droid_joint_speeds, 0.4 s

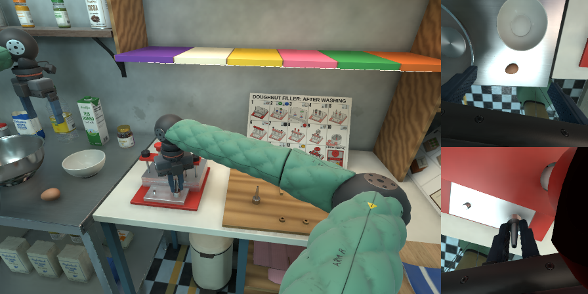R joints 84 26 -87 104 85 -92 34, 723 37 64, 0 0 -100, 69 -73 0, 17. L joints 96 71 -77 111 -82 106 -139, 674 458 271, 0 0 -100, 0 -100 0, 110. Torso joints 620. Base. Camera 202 -290 551, 83 28 -49, 32 -95 1

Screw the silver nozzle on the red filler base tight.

[0.01, 0.00, 0.00, 0.00, 0.01, 0.00, -0.29, 1.00, 0.00, 0.00, 0.00, 0.00, 0.00, 0.01, 0.00, 0.00, -0.005, 0.000, 0.000, 0.000]
